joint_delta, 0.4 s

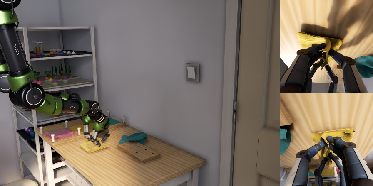R joints -17 4 70 -4 -32 -152, 526 -56 815, 2 26 -97, -100 6 0, 0, tips 0 -9 146, 12 9 147, -12 7 147. L joints -22 7 67 -10 -32 -143, 529 17 815, 2 -26 -97, 100 5 1, 0, tips 0 7 146, 12 -8 147, -12 -9 147. Torso joints 788. Base. Camera -134 -1303 1383, 59 78 -21, 80 -60 -3

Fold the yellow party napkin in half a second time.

R506514488508499489550t500475500i500524500m500526499 L507517484516496478550t500527500i500475500m500476499
